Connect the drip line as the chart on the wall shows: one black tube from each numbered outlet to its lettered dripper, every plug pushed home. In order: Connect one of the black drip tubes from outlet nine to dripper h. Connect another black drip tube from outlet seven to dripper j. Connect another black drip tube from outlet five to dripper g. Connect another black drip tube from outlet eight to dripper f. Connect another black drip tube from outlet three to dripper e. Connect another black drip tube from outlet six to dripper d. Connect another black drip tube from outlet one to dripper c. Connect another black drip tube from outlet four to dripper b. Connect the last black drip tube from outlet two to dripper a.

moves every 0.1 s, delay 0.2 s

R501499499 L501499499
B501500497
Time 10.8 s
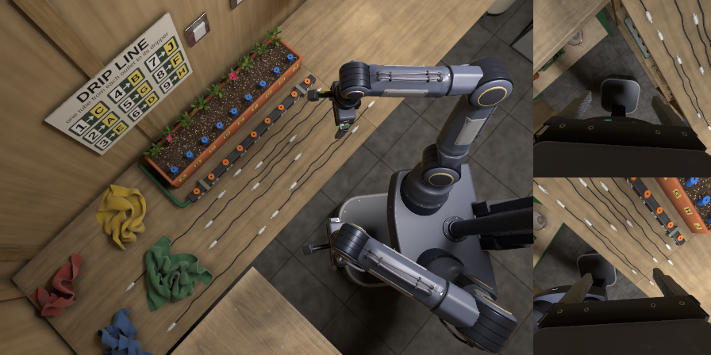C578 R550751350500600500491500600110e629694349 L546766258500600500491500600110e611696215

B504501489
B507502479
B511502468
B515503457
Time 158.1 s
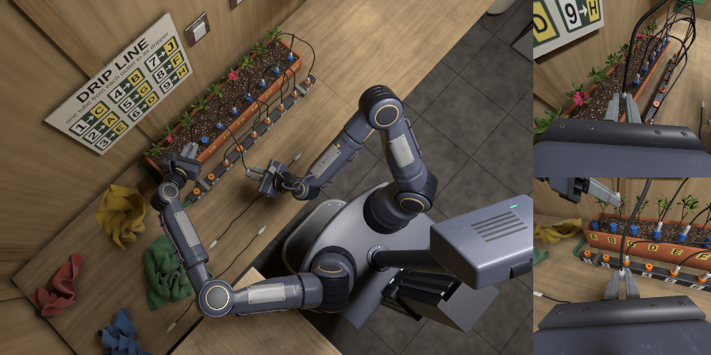C578 R481794318424554536541497591011e573715343 L440782340521553582597501475010e464747222

R472509486499501503500 L511518517
R478508490500501502500 L508518514501500500500
R486506494 L506515510
R494503496 L504509505
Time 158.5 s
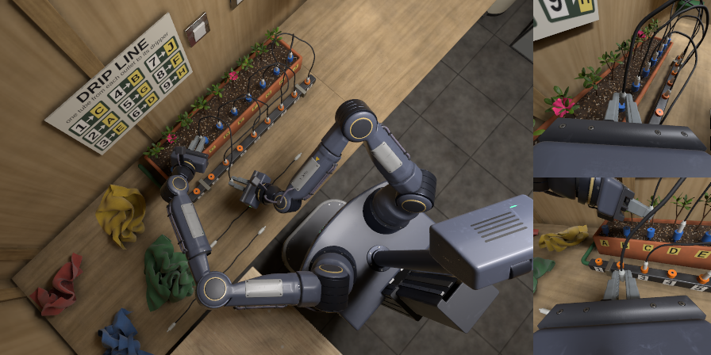C578 R468798312423551538544501590011e559723337 L444790348521551584597500475010e463753227

R499501499
hold
hold
hold
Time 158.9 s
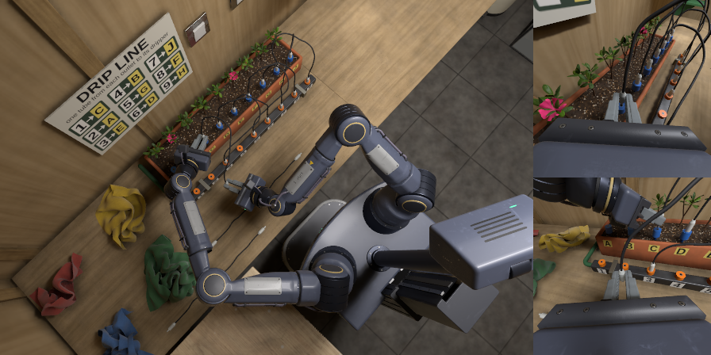C578 R465799311422550538545500590011e555726335 L445794350521550584597500475010e462755229

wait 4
R502499500
R503499500
hold
hold
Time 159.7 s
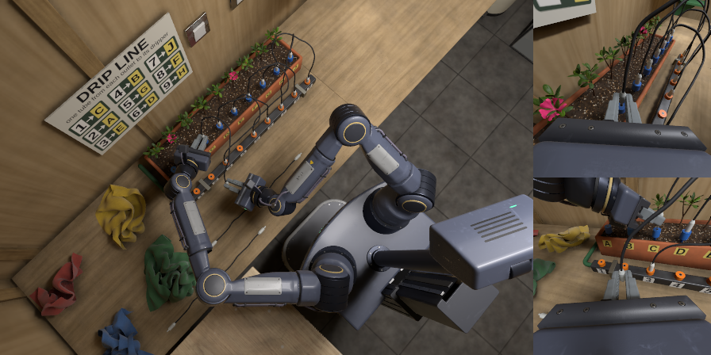C578 R465799311422550538545500590011e555726335 L445794350521550584597500475010e462755229

hold
L501499500
L501500500
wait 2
L502500500
L502501501
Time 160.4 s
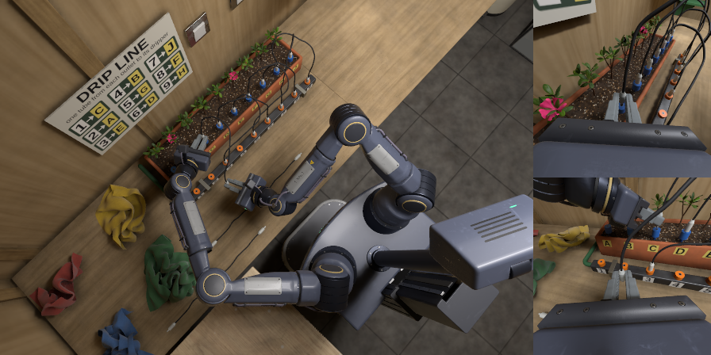C578 R465799311422550538545500590011e555726335 L444794350521550584597500475010e462756229

L502503500
L501503500
L501504500
L501504500
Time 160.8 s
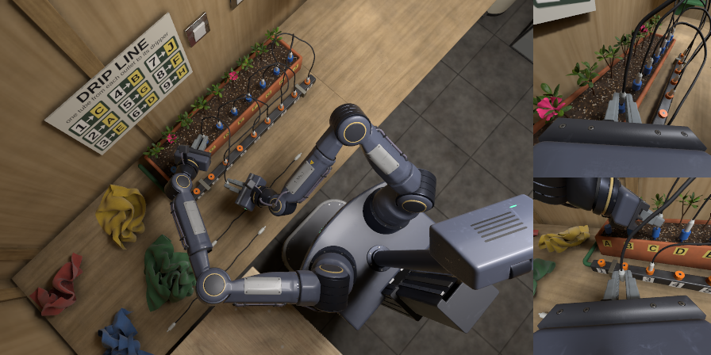C578 R465799311422550538545500590011e555726335 L445795350521550584597500475010e462756229

R501499501 L501505500
L501506500
L501506500
L501507500
